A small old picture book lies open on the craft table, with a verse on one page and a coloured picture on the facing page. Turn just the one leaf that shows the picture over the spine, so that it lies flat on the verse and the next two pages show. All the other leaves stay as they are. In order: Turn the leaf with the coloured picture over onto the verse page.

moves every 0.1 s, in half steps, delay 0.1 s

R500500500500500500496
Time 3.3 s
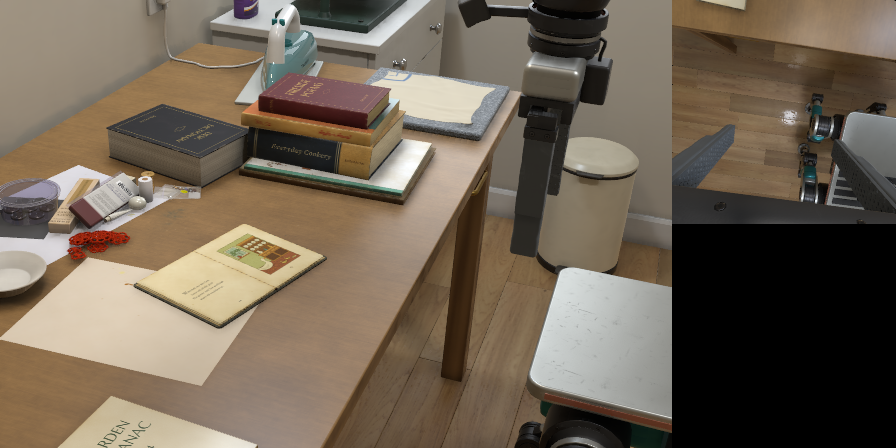C529 R555608449500600500534500594128e615498501

R491502514
R479506535498502500493
R458512564496506503500
R445518589495508503493
R434522604493510504500
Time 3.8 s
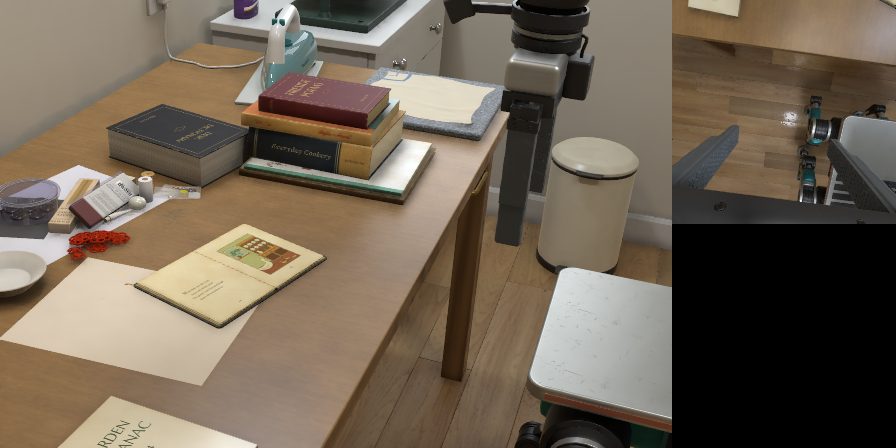C529 R551609455499600499535501594110e614497502

R431526611493510504493
R428526613493510504500
R429528611493508504493
R429530611493508504500
R429534611493510506492
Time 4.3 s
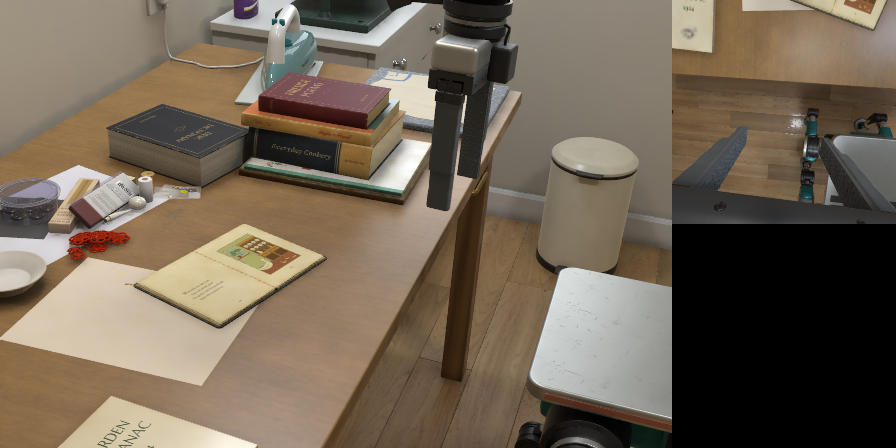C529 R537615478497600493541508591096e610497510

R429536611493510506500
R431540611493510506493
R431542609493510504500
R433546608493510504493
R432548606493510506500
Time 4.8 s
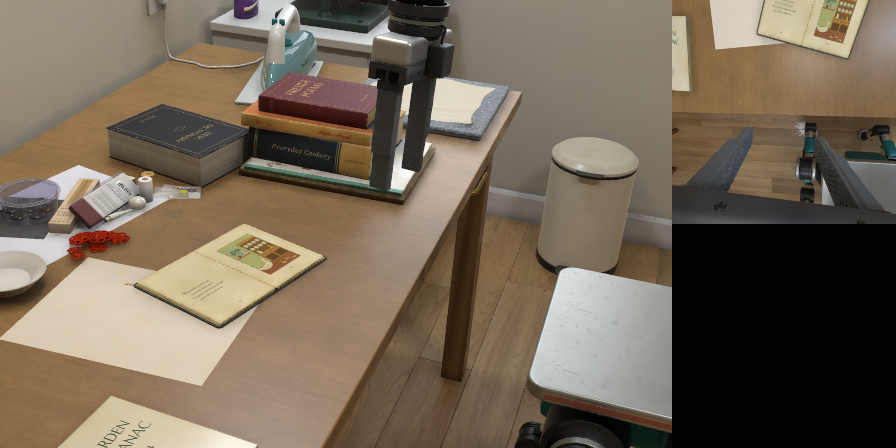C529 R522623502493599488547514587074e600502519

R434554604493510506493
R435560601495508505500
R435566599495510505493
R439572597493510504500
R442580592493510504496
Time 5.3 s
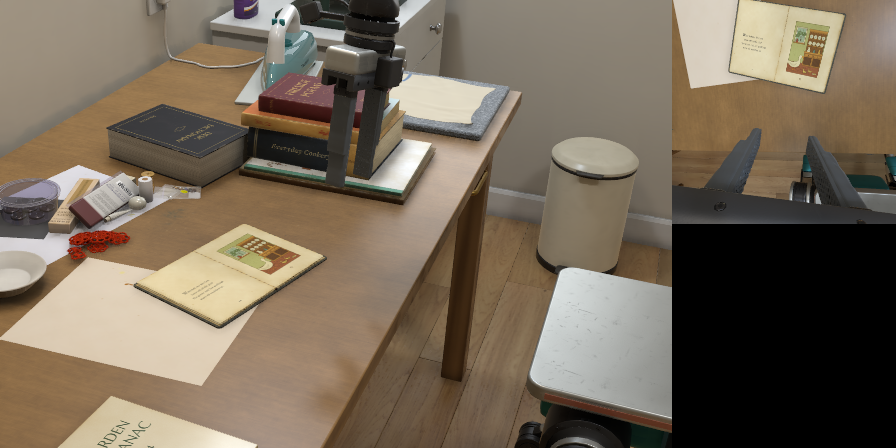C529 R507636525489598484553520582060e585514533

R449580580493508506500
R458574564495508505500
R472554541
R484530522
hold
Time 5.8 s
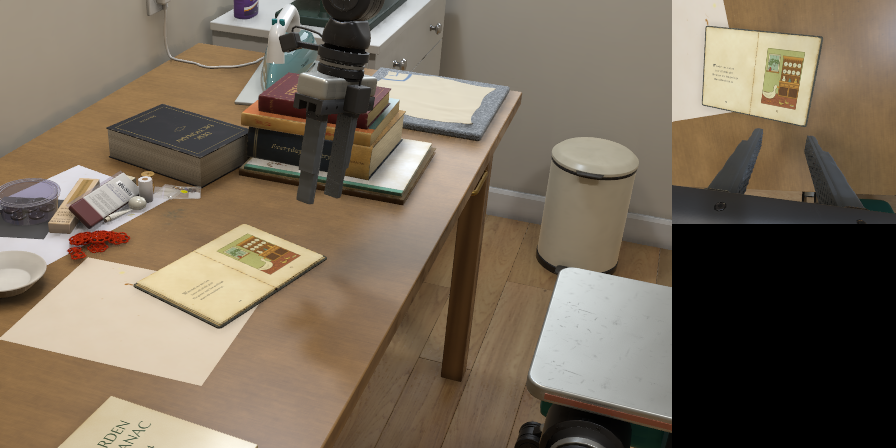C529 R499649537486597480556524579056e577525541

hold
hold
R503530493
R503560485
R504590481
R503598483
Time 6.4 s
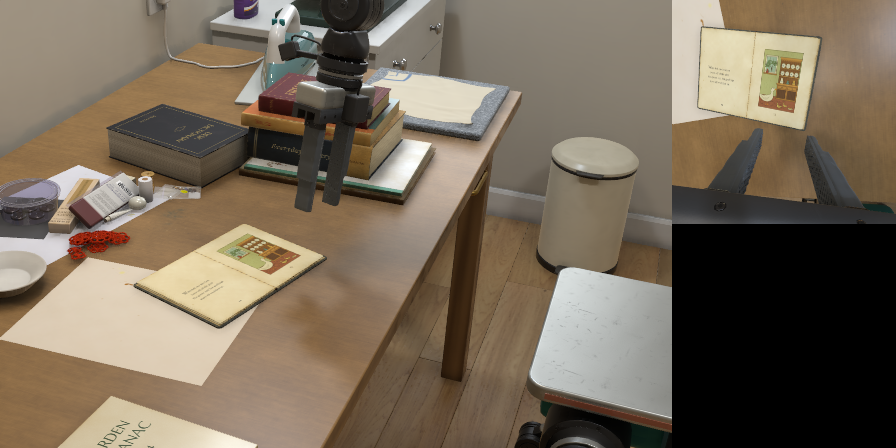C529 R499656537486597481557524579056e574530542

R504586489
R502570491
R499546496
R500530498
hold
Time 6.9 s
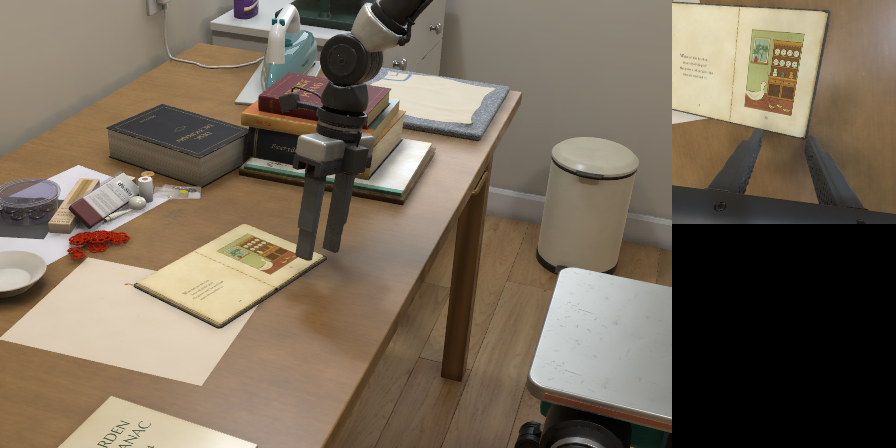C529 R500671535486597481557524579056e570538542

R500506500
hold
hold
R500500500500500500488
hold
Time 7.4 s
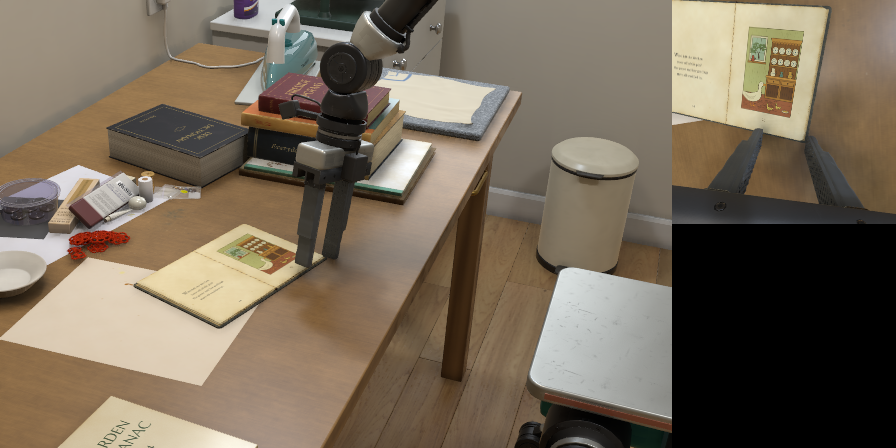C529 R500673534486597481557524579056e569539543

hold
hold
R500496500
R500490498
R499480496
R497472495
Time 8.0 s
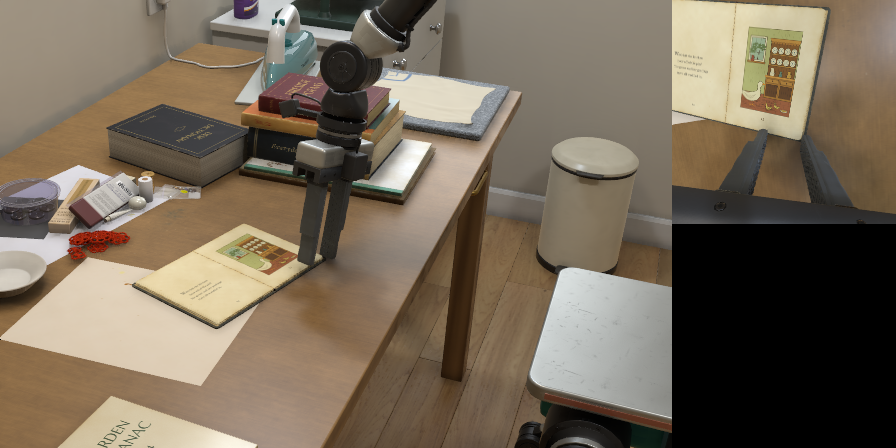C529 R500672534486597481557524579044e569539543

R494462491
R491450488
R484438481
R474428475
R462430463
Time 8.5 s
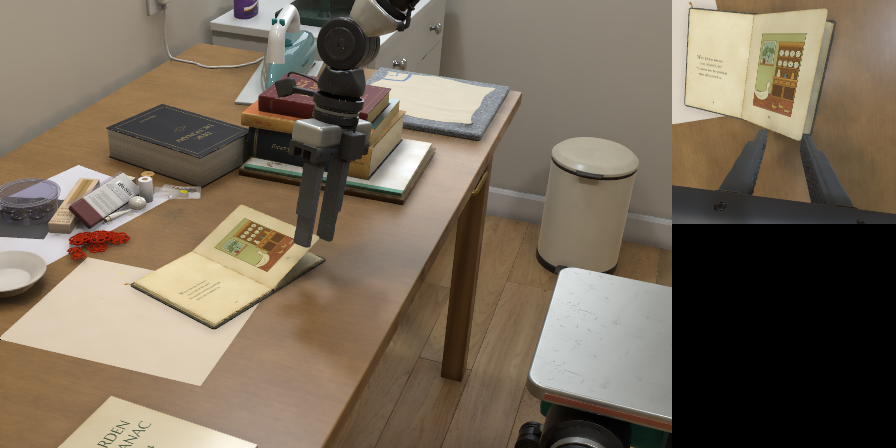C529 R498662532486597481557524579044e572534540

R448440456
R450458455
R465478471
hold
hold
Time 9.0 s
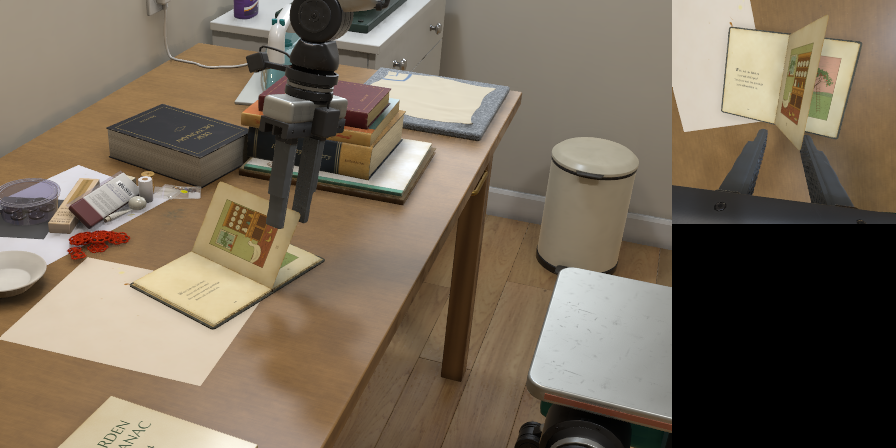C529 R489652524486597481557524579044e571533534

hold
R480494482509506504500
R460492464518510506500
R440496439526510509500
R435508432530508508500
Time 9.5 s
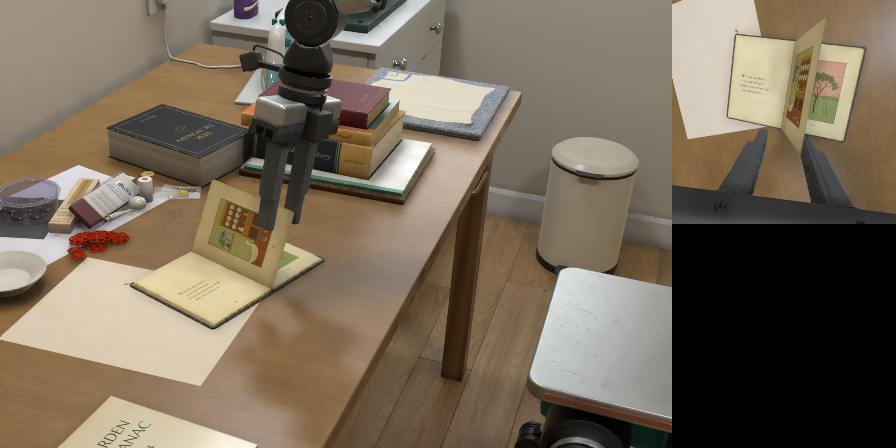C529 R485651521484598487559521578044e571533529

R437522432533504509500
R441534435535504509500
R449546441535502511500
R456552448533502511500
R467554458531500512500
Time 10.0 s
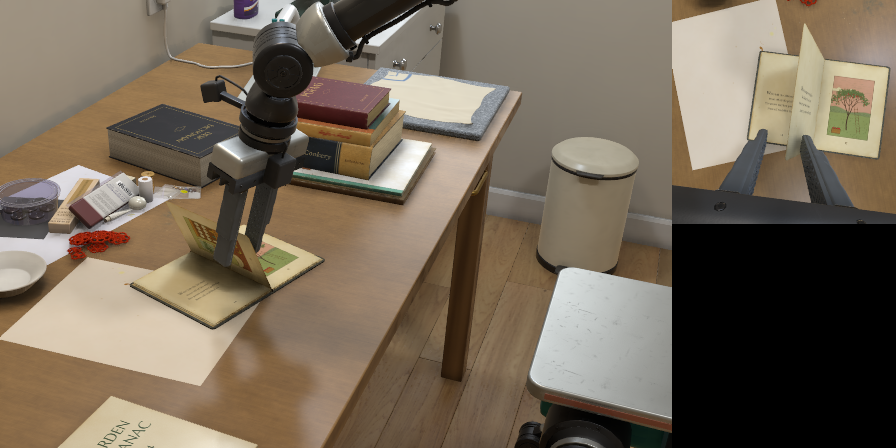C529 R473657507478597510561505579044e567546507

R475552467529500510500
R481548475524500509500
R485544479520500506500
R486532482513498505500
R488520482
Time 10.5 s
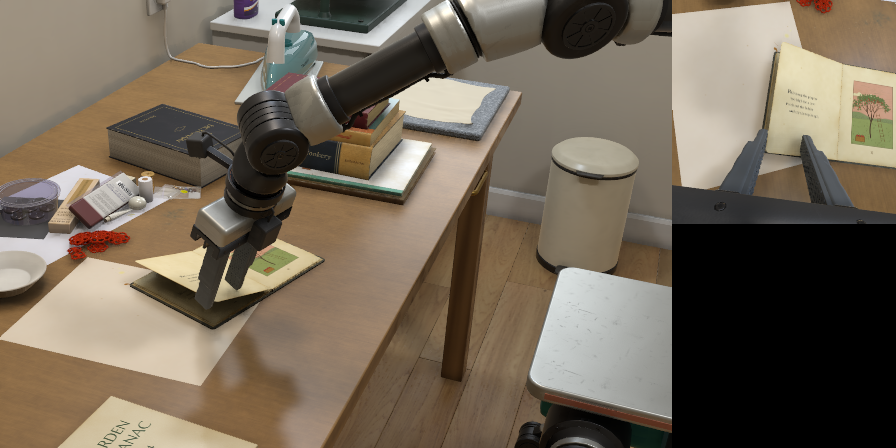C529 R468667501473592528561494579044e567564494

R492510489
hold
R498502498
hold
hold
hold
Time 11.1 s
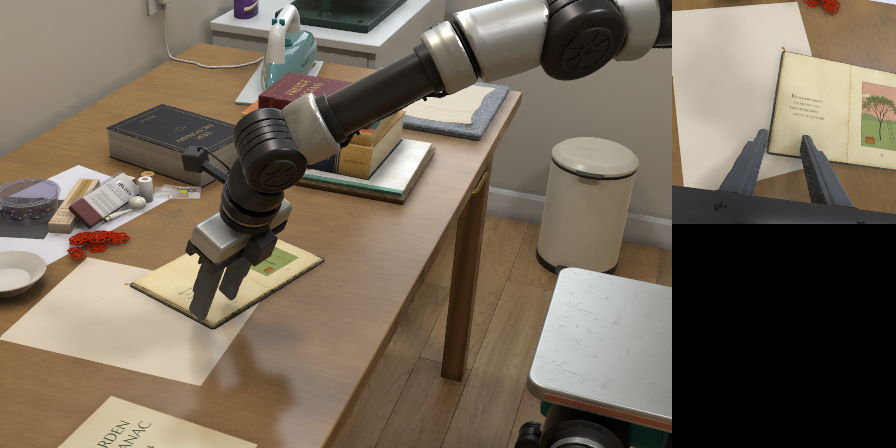C529 R466669499471591529560493580044e566570492

R502478500498500500516
R504454499496500503540
R507422496495500505539
R515406495493500506540
R525396495491500506526
R536398497491502506521
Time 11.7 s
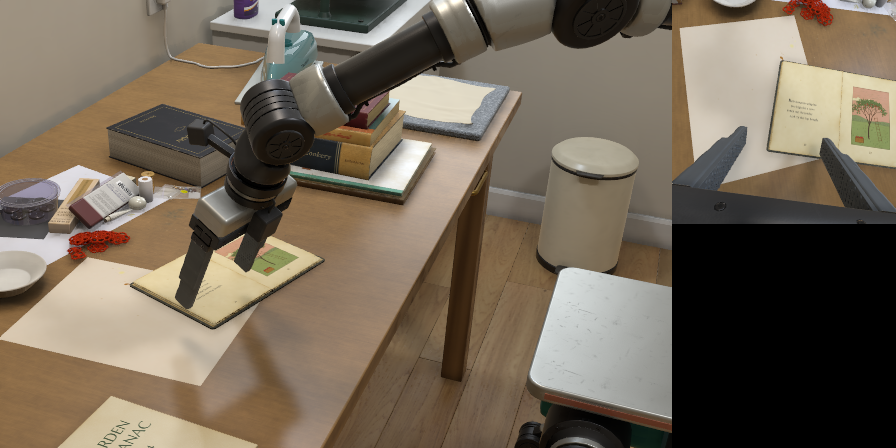C529 R467659499469591527560497580107e569558491

R540412496493502506500
R538430496495500503500
R524456499
R512478499498500500500
hold
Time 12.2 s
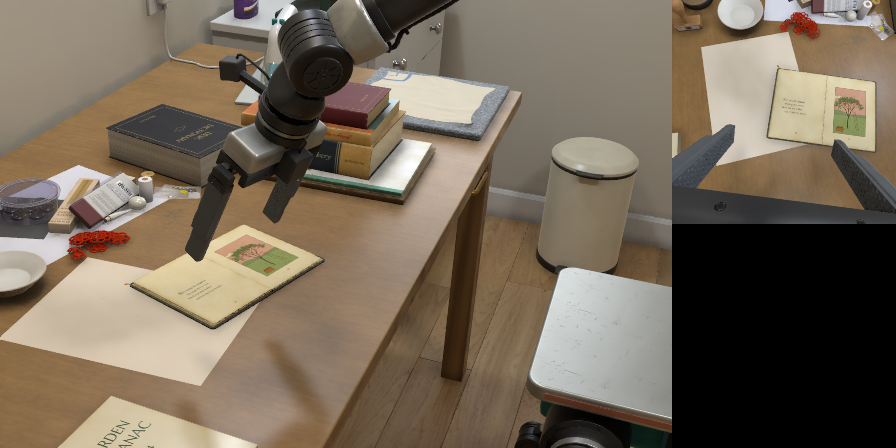C529 R475641498465591522560504580128e577536491

hold
hold
hold
hold
hold
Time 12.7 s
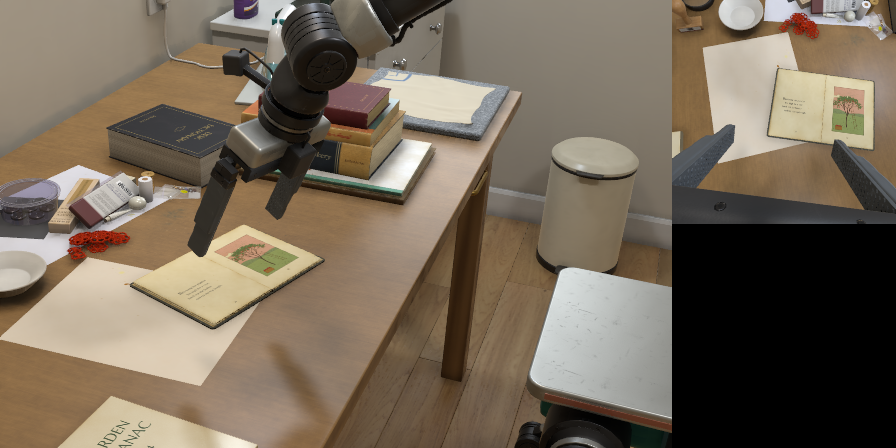C529 R475641498466591522561504579128e578536491

hold
hold
hold
hold
hold
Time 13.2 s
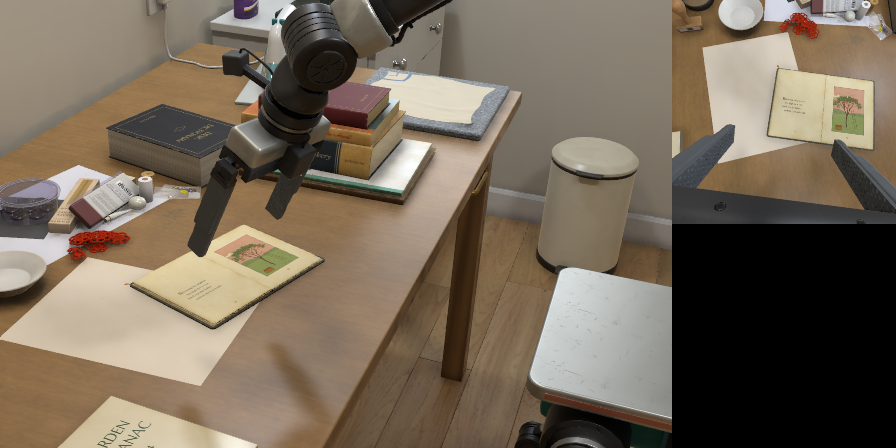C529 R475641498466591522561504579128e577536491

done
